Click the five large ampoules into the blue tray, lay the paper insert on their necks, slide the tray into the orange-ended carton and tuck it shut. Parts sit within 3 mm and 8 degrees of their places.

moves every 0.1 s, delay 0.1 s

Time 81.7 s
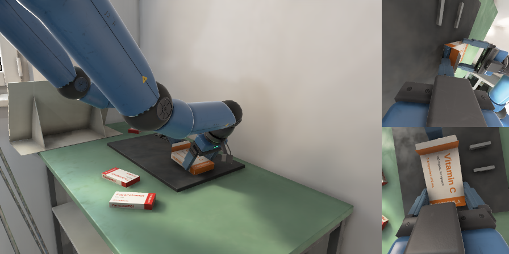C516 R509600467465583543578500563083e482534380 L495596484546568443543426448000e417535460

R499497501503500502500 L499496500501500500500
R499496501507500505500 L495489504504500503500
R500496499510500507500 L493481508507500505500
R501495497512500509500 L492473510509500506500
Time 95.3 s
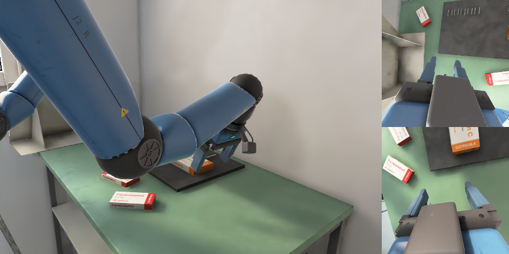C516 R517583423472590534578500563094e481541347 L424558498528581552556531423045e386552406

B487480500
B494489500
hold
hold
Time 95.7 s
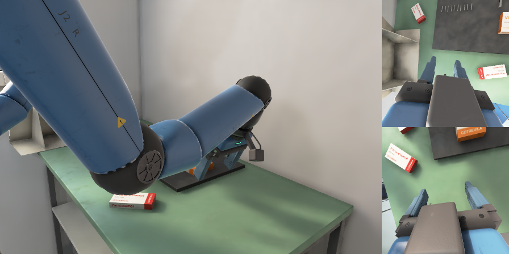C516 R519583415472590534578500563094e482541336 L425558490528580552556531423045e388552394

hold
hold
hold
hold
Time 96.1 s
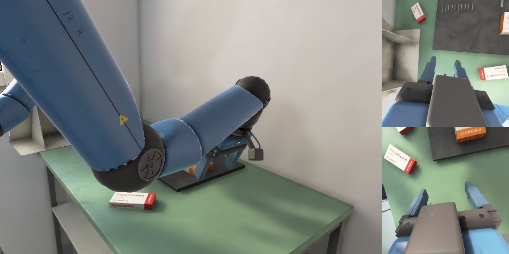C516 R519583416472590534578500563094e482541337 L425559491528581552556530423045e388552395

R500497499 L500497499
R500492501e500492500 L500492501e500492500
R500484501e500483500 L500485501e500483500
R500478500e500479500 L500478500e500479501
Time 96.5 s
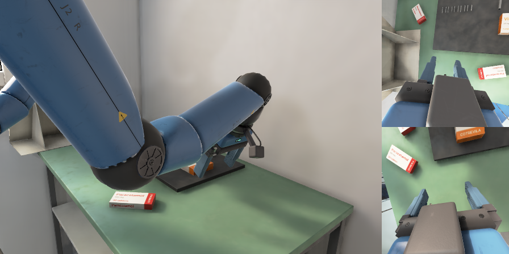C516 R519580416472590534578500563094e482540336 L425556491528581552556531423045e388551395

R499475499e500479500 L499475499e501479502
R500475499e500479500 L499475499e501479502
R500477500e500479500 L500477500e500479501
R500479500e500479500 L500479500e500479500
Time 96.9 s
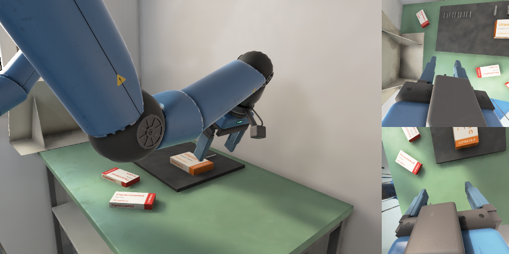C516 R519569415473590534578500563094e482531337 L425545490528581552556531423045e388542395

R500481500e500480500 L500481500e500480500
R500481500e500480500 L500481500e500480500
R500481500e500480500 L500480500e500480500
R500484500e499480500 L500484500e499480498
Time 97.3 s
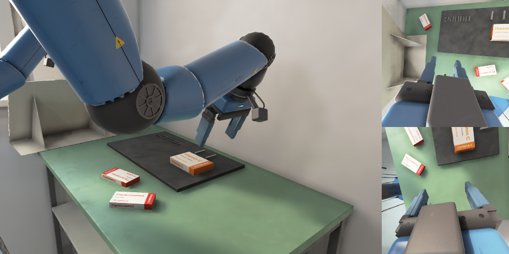C516 R519561416472590534578500563094e482522337 L425536491528581552556530423045e388532395

R500491500e499486499 L500491500e499486497
hold
L500500500
hold
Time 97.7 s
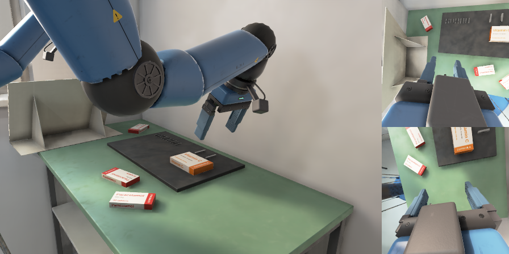C516 R519558416472590534578500563094e482516337 L425533490528581552556531423045e388526395

R500499500
hold
L495499503
L489500509501500500500
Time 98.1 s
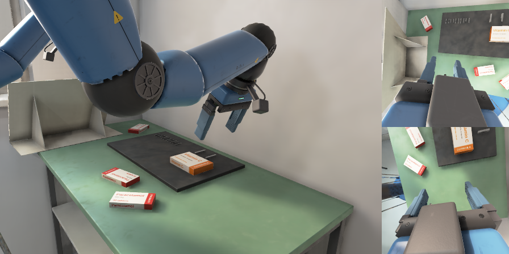C516 R519558416472590534578500563094e482516337 L425533491528581552556531423045e388527395

L478501519503500500500
L466502529505500501500
L457503535505499501500
L454503538506499501500
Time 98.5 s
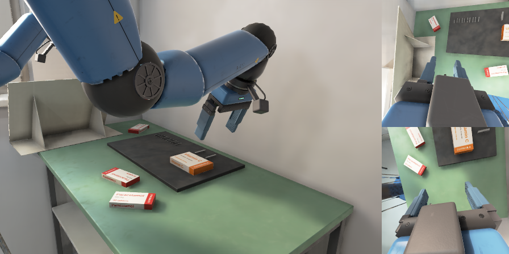C516 R519558416472590534578500563094e482516337 L413534500527578556555535424045e387526397

L453503540506499501500
L452503540506499501500
L453502539506499501500
L455502537506499501500
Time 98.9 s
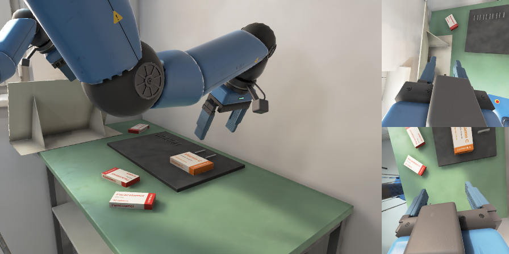C516 R519557416472590534578500563094e482516337 L391536517526573563556542428045e384525406

L462502531505500501500
L472501523504500501500
L484500514
L494499505
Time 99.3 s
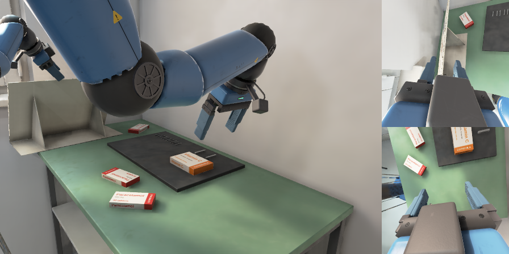C516 R519557416472590534578500563094e482516337 L376536529525569567555547431045e379522415

L499500500
hold
hold
hold
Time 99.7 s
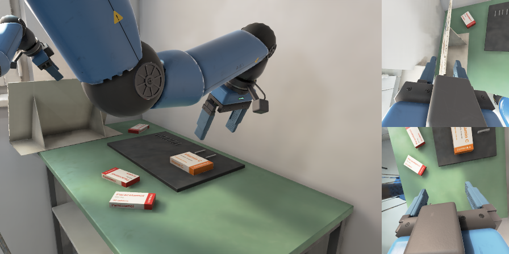C516 R519557416472590534578500563094e482516337 L375536529525569568555547431045e379522416

hold
L501502502500499500500
L503505505
L504509509500499500500
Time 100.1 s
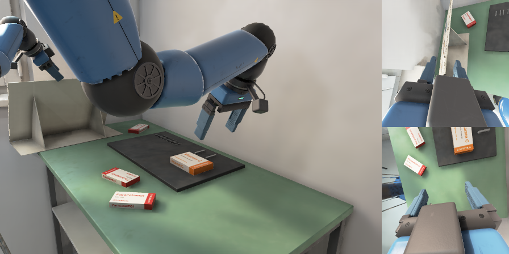C516 R519557416472590534578500563094e482516337 L376537530524569568556547432045e379522416

L505513512500498500500
L506515514501498500500
L506515514501498500500
L505511510500498500500
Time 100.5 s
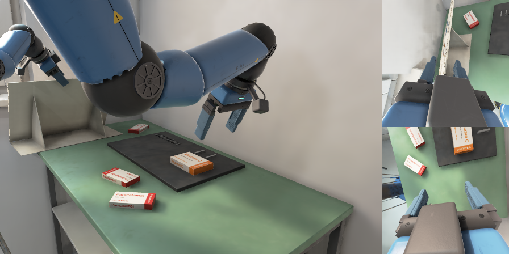C516 R519557416472590534578500563094e482516337 L378543536522569569557548433045e379521419

L503506506
L501503503
hold
L500499499
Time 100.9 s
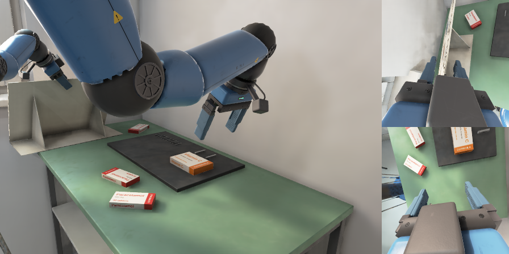C516 R519557416472590534578500563094e482516337 L379546539522569569558547434045e380521421

hold
L500500500500500500460
L500500500500500500460
L500499500500500500460
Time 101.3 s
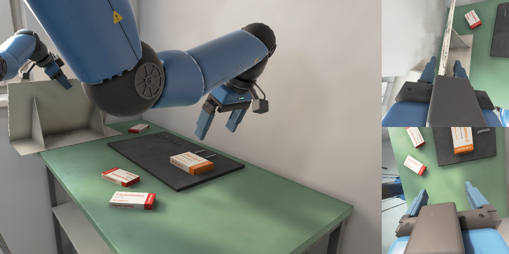C516 R519557416472590534578500563094e482516337 L379546538521569569558547434045e380521421

L500499500500500500460
hold
hold
hold
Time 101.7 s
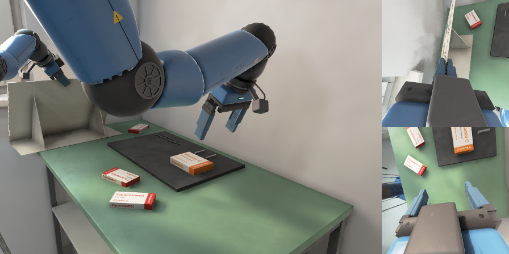C516 R519557416472590534578500563094e482516337 L379546538521569569558547434007e380521421

hold
L499499500
L498498502
L495496505
L492493509
L489490512
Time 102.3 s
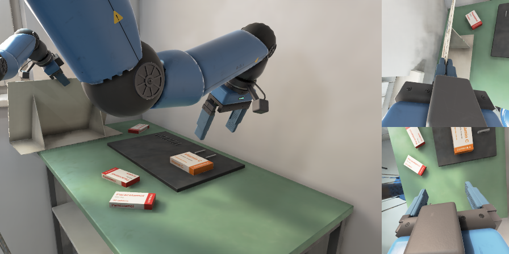C516 R519557416472590534578500563094e482516337 L378545540522569569559547434007e379520422

L489484513
L492479509501499501500
L498474502501498501500
L504472494501496500500
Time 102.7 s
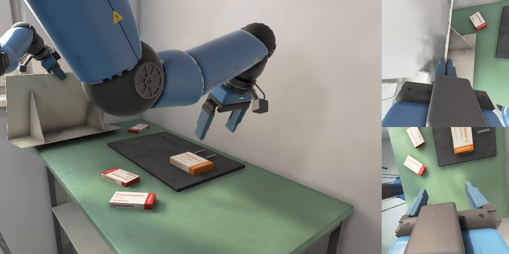C516 R519557416472590534578500563094e482516337 L373539545521570569559547434007e377517428

L511478485501492500500
L518488476501488500500
L522495472501485500500
L523498471500483500500
